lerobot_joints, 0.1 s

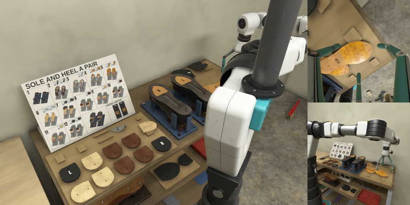R joints 88 118 -100 88 -88 77 -29, 191 -712 83, 0 0 -100, -100 4 0, 136, tips 0 -74 199, 65 37 199, -65 38 200. Torso joints 363. Base. Camera -67 510 823, 42 -66 -62, -84 -54 0
{"j1.pos": 88.1, "j2.pos": 118.1, "j3.pos": -99.5, "j4.pos": 87.7, "j5.pos": -88.1, "j6.pos": 77.2, "j7.pos": -28.6, "grip.pos": 78, "thumb_x.pos": 0.0, "thumb_y.pos": -74.5, "thumb_z.pos": 199.4, "index_x.pos": 64.7, "index_y.pos": 37.3, "index_z.pos": 199.3, "middle_x.pos": -64.6, "middle_y.pos": 37.5, "middle_z.pos": 199.8, "t1.pos": 362.8, "forward.pos": 0.0, "left.pos": 0.0, "turn_left.pos": 0.0}

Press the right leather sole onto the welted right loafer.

{"j1.pos": 88.2, "j2.pos": 116.9, "j3.pos": -103.6, "j4.pos": 87.0, "j5.pos": -88.2, "j6.pos": 73.1, "j7.pos": -28.7, "grip.pos": 78, "thumb_x.pos": 0.0, "thumb_y.pos": -74.7, "thumb_z.pos": 199.4, "index_x.pos": 65.1, "index_y.pos": 37.4, "index_z.pos": 199.3, "middle_x.pos": -64.9, "middle_y.pos": 37.8, "middle_z.pos": 199.7, "t1.pos": 362.6, "forward.pos": 0.1, "left.pos": 0.0, "turn_left.pos": 0.0}
